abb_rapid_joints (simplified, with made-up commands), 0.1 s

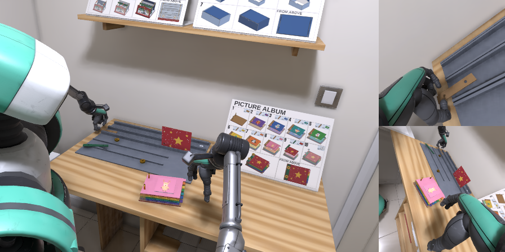R joints 75 27 -59 94 87 -79 -27, 481 19 168, -1 -2 -100, 6 100 -2, 86, tips 15 -4 124, 24 97 126, 6 97 125, -10 41 66, -21 39 60. L joints 6 110 -55 78 95 -11 45, 318 758 17, -1 2 -100, -64 -77 -1, 17, tips 17 -25 106, 17 -69 107, 6 -44 74, -10 -40 66, -22 -39 60. Torso joints 241. Base. Camera 147 -502 679, 42 78 -45, 89 -44 8
T_ROB_R: MoveAbsJ [74.8,27.0,-58.9,94.2,87.3,-78.7,-27.1], v10, fine, tool0;
T_ROB_R: g_MoveTo 85.8;
T_ROB_R: Set_thumb [15.5,-3.6,124.4];
T_ROB_R: Set_index [23.7,96.9,125.5];
T_ROB_R: Set_middle [6.1,97.5,125.3];
T_ROB_R: Set_ring [-9.7,40.7,65.8];
T_ROB_R: Set_little [-21.4,38.9,59.6];
T_ROB_L: MoveAbsJ [6.5,109.7,-55.3,77.9,95.3,-11.0,44.7], v10, fine, tool0;
T_ROB_L: g_MoveTo 16.7;
T_ROB_L: Set_thumb [16.7,-24.5,106.1];
T_ROB_L: Set_index [17.2,-68.9,107.3];
T_ROB_L: Set_middle [6.3,-43.6,74.5];
T_ROB_L: Set_ring [-10.0,-40.1,66.3];
T_ROB_L: Set_little [-21.7,-38.7,59.5];
Set_torso [240.7];
Set_base [0.0,0.0,0.0];

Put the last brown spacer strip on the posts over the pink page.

T_ROB_R: MoveAbsJ [74.8,27.1,-58.9,94.2,87.3,-78.7,-27.1], v10, fine, tool0;
T_ROB_R: g_MoveTo 85.5;
T_ROB_R: Set_thumb [15.5,-3.5,124.4];
T_ROB_R: Set_index [23.7,97.1,125.5];
T_ROB_R: Set_middle [6.0,97.6,125.3];
T_ROB_R: Set_ring [-9.8,40.8,65.9];
T_ROB_R: Set_little [-20.9,39.2,59.7];
T_ROB_L: MoveAbsJ [4.0,107.8,-53.6,76.6,91.1,-10.8,48.8], v150, fine, tool0;
T_ROB_L: g_MoveTo 17.2;
T_ROB_L: Set_thumb [16.8,-24.2,105.8];
T_ROB_L: Set_index [16.8,-69.2,107.5];
T_ROB_L: Set_middle [6.6,-43.6,74.6];
T_ROB_L: Set_ring [-10.0,-40.2,66.1];
T_ROB_L: Set_little [-21.4,-38.6,59.5];
Set_base [0.1,0.0,0.0];
